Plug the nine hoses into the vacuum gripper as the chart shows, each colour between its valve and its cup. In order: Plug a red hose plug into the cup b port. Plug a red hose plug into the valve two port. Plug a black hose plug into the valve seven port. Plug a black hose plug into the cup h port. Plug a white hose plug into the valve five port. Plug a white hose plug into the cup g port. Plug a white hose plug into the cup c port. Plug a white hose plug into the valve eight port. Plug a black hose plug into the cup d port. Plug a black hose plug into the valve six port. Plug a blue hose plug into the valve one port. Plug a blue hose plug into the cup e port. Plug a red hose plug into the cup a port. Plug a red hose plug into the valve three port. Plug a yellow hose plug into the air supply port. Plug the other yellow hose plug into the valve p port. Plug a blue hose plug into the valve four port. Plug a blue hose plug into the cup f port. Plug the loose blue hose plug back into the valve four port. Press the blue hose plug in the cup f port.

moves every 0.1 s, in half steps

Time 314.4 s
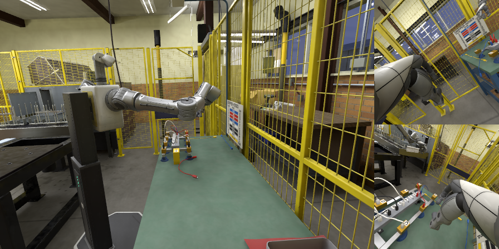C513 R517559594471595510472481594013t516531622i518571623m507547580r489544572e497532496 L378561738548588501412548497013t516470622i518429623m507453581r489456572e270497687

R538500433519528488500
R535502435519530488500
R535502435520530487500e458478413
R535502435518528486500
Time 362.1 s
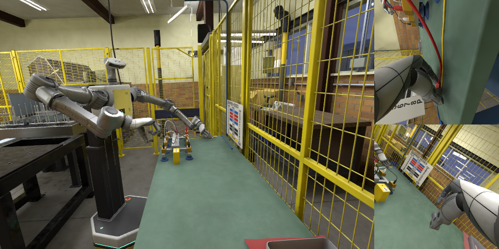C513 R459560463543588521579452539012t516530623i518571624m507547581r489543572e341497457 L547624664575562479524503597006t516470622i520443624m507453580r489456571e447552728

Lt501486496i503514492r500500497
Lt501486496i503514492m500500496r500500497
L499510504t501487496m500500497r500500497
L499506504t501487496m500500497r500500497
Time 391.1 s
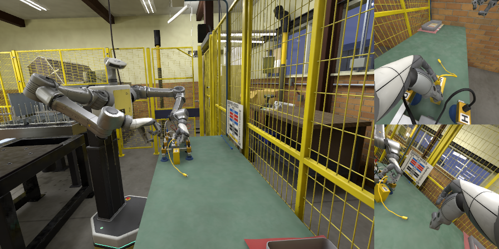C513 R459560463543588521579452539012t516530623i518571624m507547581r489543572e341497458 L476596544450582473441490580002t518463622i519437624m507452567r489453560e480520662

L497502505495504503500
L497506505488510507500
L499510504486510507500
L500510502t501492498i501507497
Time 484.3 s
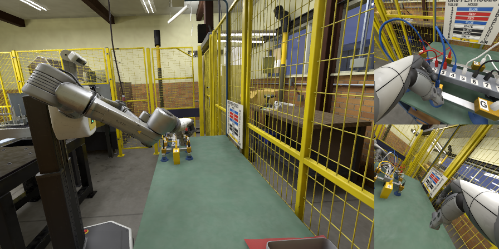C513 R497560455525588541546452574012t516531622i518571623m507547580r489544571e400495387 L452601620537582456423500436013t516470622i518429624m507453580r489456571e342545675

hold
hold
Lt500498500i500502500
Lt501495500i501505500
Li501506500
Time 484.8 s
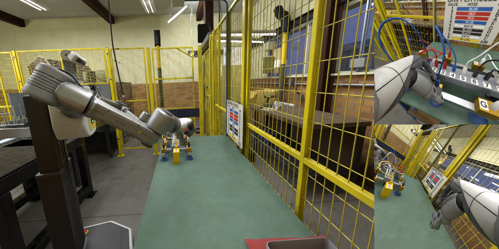C513 R497560455525588541546452574012t516531622i518571623m507547580r489544571e400495387 L453602619537582456423500436008t517467622i518432624m507453580r489456571e342546675

Lt501495500i501506500
Lt501495500i500506500
Lt501495500i500506500
Lt500497499i500505498
Lt501489496i503512493m500500497r500500498
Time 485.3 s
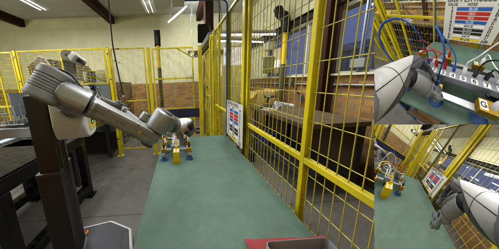C513 R497560455525588541546452574012t516531622i518571623m507547580r489544571e400495387 L452602620537582456423500436002t517463623i518437625m507453580r489456571e342545675

Lt502481492i504519488r500500497
Lt502478490i504521487m500500496r500500497
Lt502477490m500500497r500500497
L498496500t502477490m500500497r500500497
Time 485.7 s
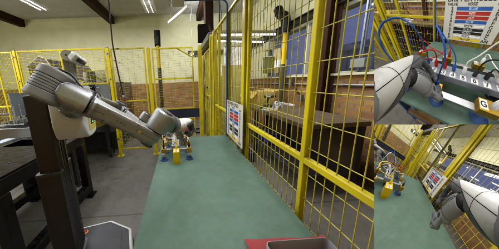C513 R497560455525588541546452574012t516531622i518571623m507547580r489544571e400495387 L452602619537582456423500436001t518463622i520438623m507453576r489456568e342546675

Lt502477490m500500497r500500497
Lt502478490m500500497r500500497
Lt502478490m500500497r500499497
Lt502478490m500500497r500499497
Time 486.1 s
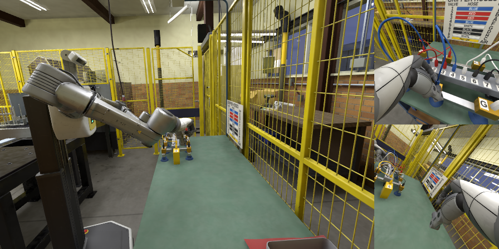C513 R497560455525588541546452574012t516531622i518571623m507547580r489544571e400495387 L452602619537582456423500436001t518463622i520438623m507453572r489456564e342546675

Lt502478490m500500497
Lt502477490m500499498r500499498
L498500501t503477490m500499498
L498502501t503477490m500499499r499498499
L498506501t503477490
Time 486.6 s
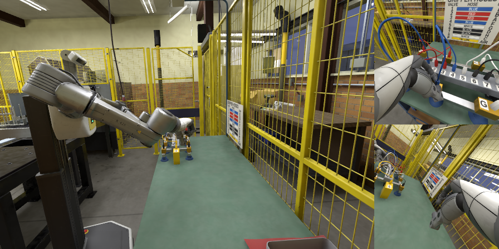C513 R497560455525588541546452574012t516531622i518571623m507547580r489544571e400495387 L452602619537582456423500436001t518463622i520438623m507452568r489454560e342546675

L498508501t503478490
L498510501t502478491
Lt502478491
L498510501t502478491i503520489
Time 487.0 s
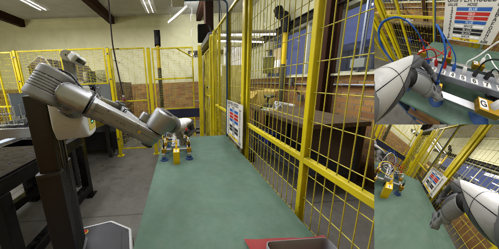C513 R497560455525588541546452574012t516531622i518571623m507547580r489544571e400495387 L452602619537582456423500436001t518463622i520438623m507452568r488453560e342546675

Lt502478491
Lt502478491
Lt502478491
Lt502478491
Lt502478491
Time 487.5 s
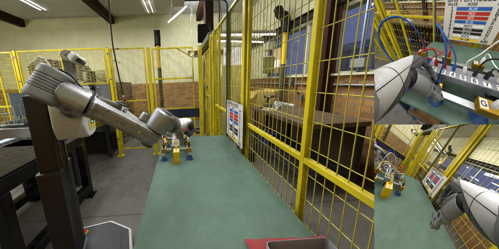C513 R497560455525588541546452574012t516531622i518571623m507547580r489544571e400495387 L452603619537582456423500436001t518463622i521438623m507452568r488453560e342546675

L500510502t503478491
L500512502t503478491
L500514502t503478491
L500516502t503478491
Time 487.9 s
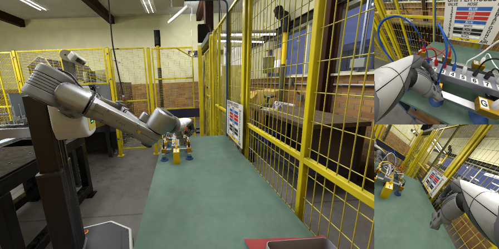C513 R496560455525588541546452574012t516531622i518571623m507547580r489544571e400495387 L452603619537581456423500436001t518463621i521439623m507452568r488453560e342547675

Lt503478491
Lt503478491
Lt503478491
Lt503478491
hold
L500508502e504500499
L500504502e504496501
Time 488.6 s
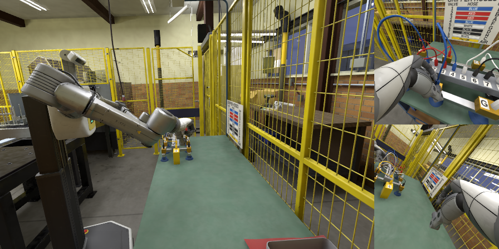C513 R496560455525588541546452574012t516531622i518571623m507547580r489544571e400496387 L452603619537581456423500436001t518463621i521439623m507452568r488453560e342547675

L500498502e504496501
L500494502e504496501
L500490502e504494501
L498488500e504494501
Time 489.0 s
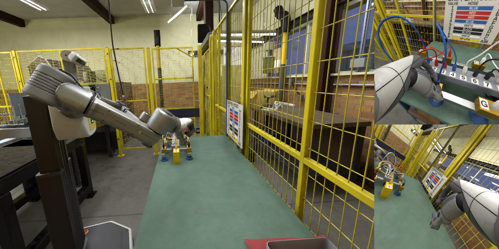C513 R497560455525588541546452574012t516531622i518571623m507547580r489544571e400496387 L452603619537582455423500436001t517463622i521439624m507452568r488453560e342545675

Lt504477490i502519489
hold
hold
hold
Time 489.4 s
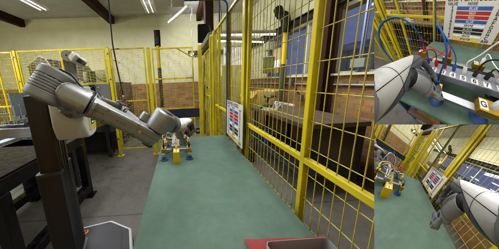C513 R497560455525588541546452574012t516531622i518571623m507547580r489544571e399495387 L452602619537582456423500436001t517463622i520439624m507452568r488453560e342545675

L498494501t502488496i501510495
L498496501t500501500i500501500
Li501500500
L498496501i501500499
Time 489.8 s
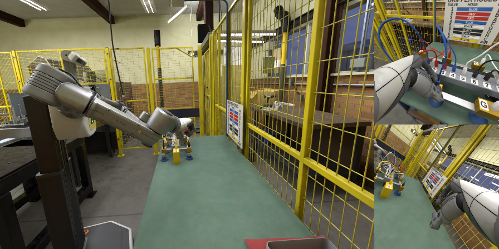C513 R497560455525588541546452574012t516531622i518571623m507547580r489544571e399495387 L453602619537582456423500436004t517465623i520437625m507452568r488453560e342545675

L492484508t500500499i500500499
L483468518t500501499i500499499
L474452528t499504499i499495499m500500501
L469444533t499506500i499492500m500501506r500502505
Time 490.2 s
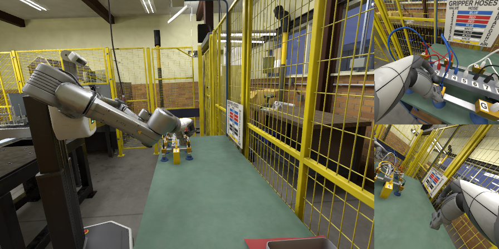C513 R497560455525588541546452574012t516531622i518571623m507547580r489544571e399495387 L450596623537582456423500436007t517466622i520435624m507452568r488453560e339540677

L466438537t499504500i498494500r500501505
L465436541t500501500i499498500m500500507r500501506e457426516
L461438548t500503500i499497500m500500506r501501505e451420512
L458440558t499506500i499493500m500500505r501501505e444420508
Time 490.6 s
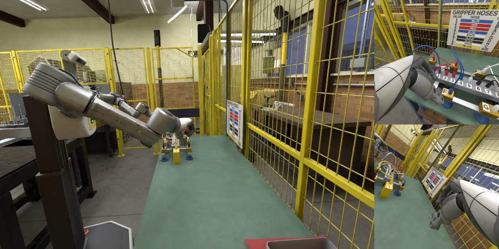C513 R497560455525588541546452574012t516531622i518571623m507547580r489544571e400495387 L444584630537582456423500436013t516470622i518429624m507453576r489455567e329525681

L454446567t499509500i499491500m500500503r500501504e435418502
L451450572t498510502i498490501r500501502
L449458580t498511505i499490504m500500501
L448462584t497512508i499491507
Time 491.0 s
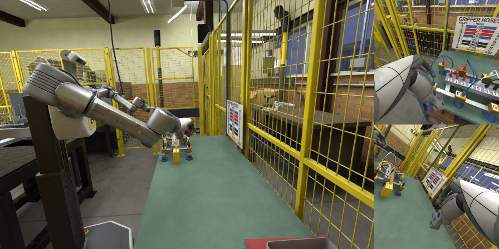C513 R497560455525588541546452574012t516531622i518571623m507547580r489544571e400495387 L435574644537582456423500436029t514481623i516418625m507453580r489456571e314508680

L449468586t497510509i500490509
L449470586
L449472588t499502502
L450474584t499502500
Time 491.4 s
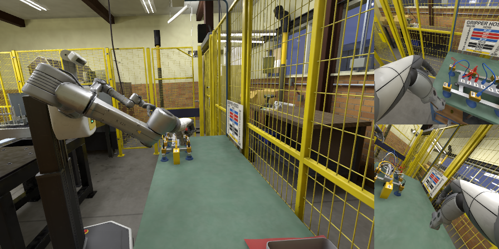C513 R497560455525588541546452574012t516531622i518571623m507547580r489544571e400495387 L424567662537582456423500436047t512492633i516406634m507453580r489457571e302494675

L455478573t500501500
L465482555t500499500
L480490530t500499500
L491496510
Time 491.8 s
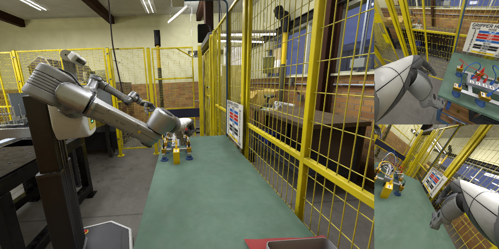C513 R497560455525588541546452574012t516531622i518571623m507547580r489544571e400495387 L416563676537581455423500436046t512492633i516406635m507453580r489457571e297487672

hold
hold
hold
hold
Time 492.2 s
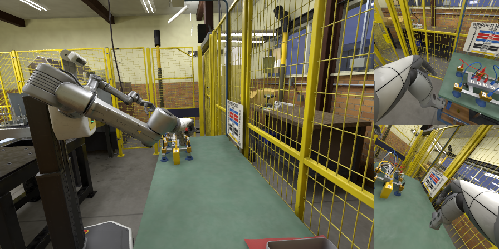C513 R497560455525588541546452574012t516531622i518571623m507547580r489544571e400495387 L416563676537582456423500436047t512492633i516406635m507453580r489457571e297487672

hold
L498500500
hold
hold
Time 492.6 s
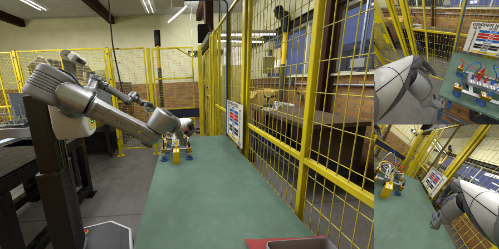C513 R497560455525588541546452574012t516531622i518571623m507547580r489544571e400495387 L416563676537582456423500436047t512492633i516406635m507453580r489457571e297487672

done
